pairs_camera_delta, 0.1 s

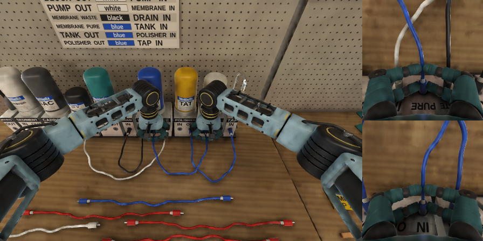R 97 70 672, 0 68 73, -100 2 -1, 1, tips 19 -8 109, 19 9 109, -19 13 108, -19 -12 108. L -107 68 672, 0 68 73, -100 -2 2, 1, tips 19 8 110, 19 -9 109, -19 -11 108, -19 13 108. Base. Head 0 45. Camera 569, 0 -71 -71

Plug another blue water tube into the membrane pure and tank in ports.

R: position x=+1 y=+3 z=-1 rotation rx=-0.4 ry=+0.1 rz=+0.0 grip=-1 thumb thumb_x=+0 thumb_y=+3 thumb_z=-2 index index_x=+0 index_y=-4 index_z=-3 middle middle_x=+0 middle_y=-3 middle_z=-2 ring ring_x=+0 ring_y=+3 ring_z=-2 | L: position x=+0 y=+3 z=+0 rotation rx=-0.5 ry=+0.2 rz=+0.2 grip=-1 thumb thumb_x=+0 thumb_y=-3 thumb_z=-2 index index_x=+0 index_y=+5 index_z=-3 middle middle_x=+0 middle_y=+3 middle_z=-1 ring ring_x=+0 ring_y=-4 ring_z=-2 | base forward=+0 left=+0 turn_left=+0.0 | head pan=+0.1 tilt=-0.1
